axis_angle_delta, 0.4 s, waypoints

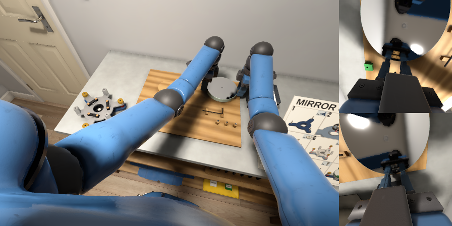R 717 -146 36, 0 0 -100, 100 10 0, 30. L 698 31 35, 0 0 -100, -100 -10 0, 30. Base. Camera 98 22 642, 53 17 -83, 31 -95 0

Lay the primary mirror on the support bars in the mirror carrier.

right position: -0.1 1.0 0.0
left position: 0.1 -1.0 0.1
base: 0.0 0.0 0.0
